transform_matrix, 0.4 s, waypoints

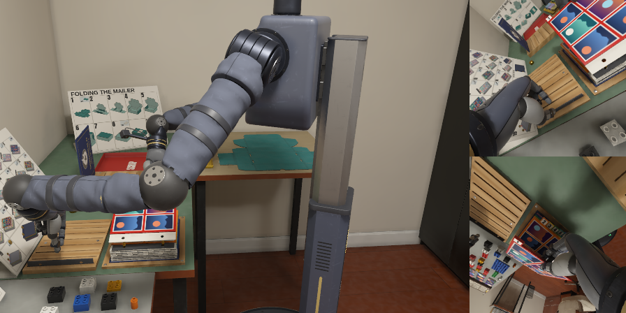R 402 133 133, -43 88 -20, 12 -16 -98, 0, tips 15 37 126, 24 52 126, 6 52 126, -10 43 56, -21 41 51. L 504 400 75, -1 -1 -100, -44 90 0, 3, tips 15 -33 124, 16 -60 125, 6 -44 74, -10 -40 66, -22 -39 59. Base. Camera -174 1056 631, 30 -89 -35, -94 -33 2
right matrix: 0.894 0.121 -0.432 0.402 0.447 -0.159 0.880 0.133 0.038 -0.980 -0.196 0.133; gripper: 0.000; thumb: 0.015 0.037 0.126; index: 0.024 0.052 0.126; middle: 0.006 0.052 0.126; ring: -0.010 0.043 0.056; little: -0.021 0.041 0.051
left matrix: -0.899 -0.437 -0.007 0.504 -0.437 0.899 -0.007 0.400 0.010 -0.004 -1.000 0.075; gripper: 0.003; thumb: 0.015 -0.033 0.124; index: 0.016 -0.060 0.125; middle: 0.006 -0.044 0.074; ring: -0.010 -0.040 0.066; little: -0.022 -0.039 0.059
base: 0.000 0.000 0.000

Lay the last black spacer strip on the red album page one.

right matrix: 0.893 0.149 -0.425 0.402 0.449 -0.218 0.867 0.132 0.036 -0.964 -0.262 0.126; thumb: 0.017 0.058 0.119; index: 0.022 0.043 0.122; middle: 0.005 0.041 0.120; ring: -0.010 0.042 0.057
left matrix: -0.898 -0.440 -0.003 0.510 -0.440 0.898 -0.004 0.399 0.004 -0.002 -1.000 0.067; index: 0.015 -0.060 0.125; little: -0.021 -0.039 0.060
base: 0.000 0.000 0.001
